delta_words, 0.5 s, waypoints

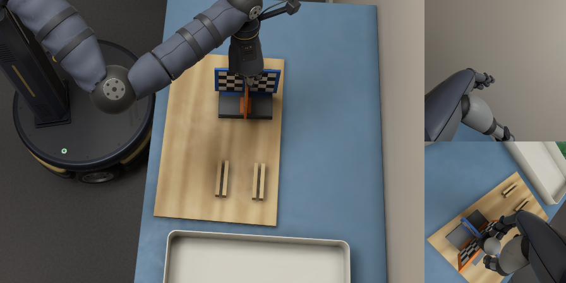R 66 1182 660, -8 91 41, 17 42 -89, 37, tips 15 20 124, 24 72 125, 6 72 125, -10 41 60, -22 40 54. L 23 1020 1088, 59 -11 -80, -81 -2 -59, 96, tips 15 12 123, 21 -106 124, 4 -106 125, -13 -107 122, -28 -104 102. Camera 1375, -2 93 36, 100 2 0

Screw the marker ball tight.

R right 2 away 2 ccw 64 close 1t500501500m500500500r500500504l500499504 L right 0
